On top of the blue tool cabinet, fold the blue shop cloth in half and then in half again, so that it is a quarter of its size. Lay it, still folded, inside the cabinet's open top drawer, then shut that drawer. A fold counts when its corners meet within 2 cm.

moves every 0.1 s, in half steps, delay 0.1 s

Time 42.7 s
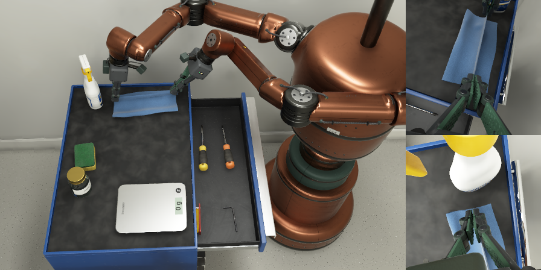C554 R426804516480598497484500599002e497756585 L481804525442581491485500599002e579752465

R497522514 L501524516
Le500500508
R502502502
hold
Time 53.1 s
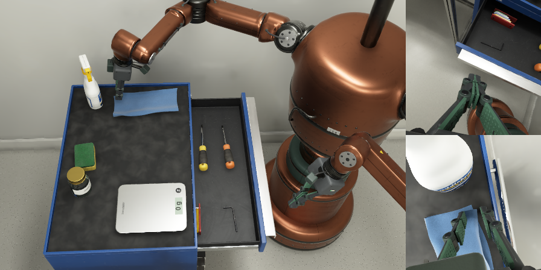C554 R428808526478597508489489599034e499757589 L578800407458590490477500597000e679773373

R500502498
R501500496502500500490
R501500494504500501500
R502500492506500499494
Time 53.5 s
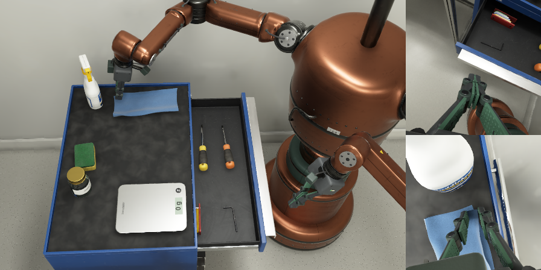C554 R427809526478597509489489599024e499757589 L579800407458590490477500597000e679773373

R502498490
R502498490506500501493
R502498492
R502500492504500501485
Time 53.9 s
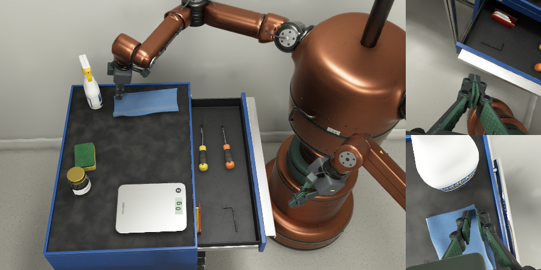C554 R428808524477597512490486598013e498758586 L578800407458590490477500597000e679773373

R502500492
R502500490
R502498492
R502498492
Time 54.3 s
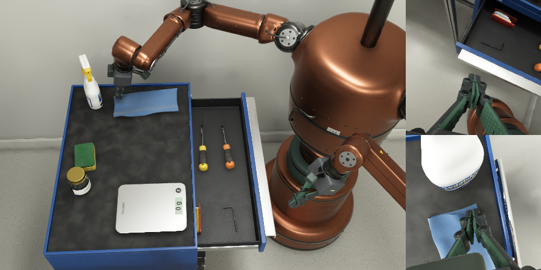C554 R428809523477597513489485598002e497759584 L578800407458590490477500597000e679773373

R501498496498500500500
R501498496496500499500
R495490495488496500500
R489480492482494498500
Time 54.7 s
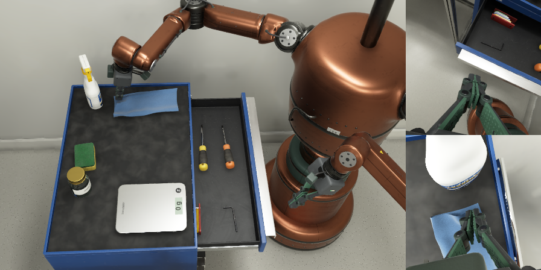C554 R428808522478597511489486598001e497760584 L578800407458590490477500597000e679773373

R484480488478492497500
R481488486478492497500
R484496488
hold
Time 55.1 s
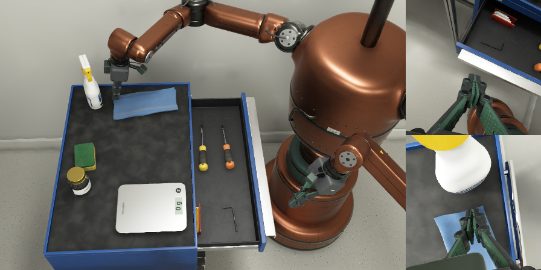C554 R425806520479598499485498599001e498759586 L579800407458590490477500597000e679773373

hold
hold
hold
R505504507498500500500
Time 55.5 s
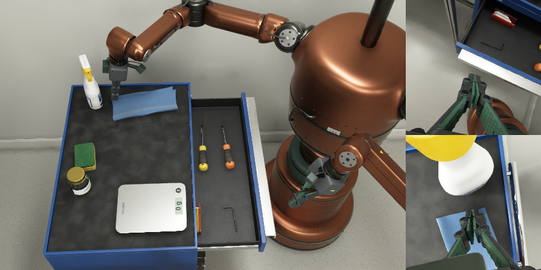C554 R424806519479598497484500599001e498759586 L579800407458590490477500597000e679773373

R507506514
R510508519
R508508520e512486523
R507508516e507486516
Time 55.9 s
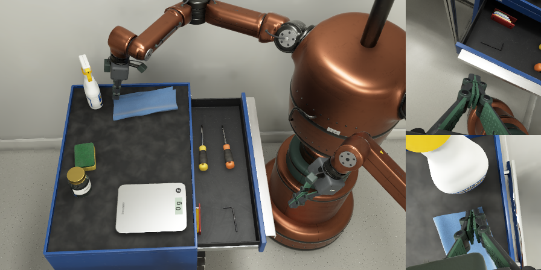C554 R425807521479598496484500599001e499758588 L578800407458590490477500597000e679773373

R505508513
R504506509
hold
hold
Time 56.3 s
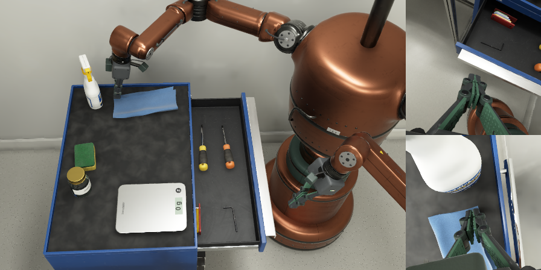C554 R426808524479598496484500599001e500756591 L578800407458590490477500597000e679773373

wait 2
R504498501
R506496501500502498500
R509496504
R507498504500500498524
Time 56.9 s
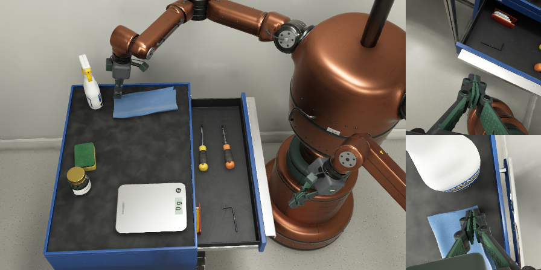C554 R427808524479598496484500599001e501756592 L578800407458590490477500597000e679773373

R505500503500500500500
hold
hold
hold
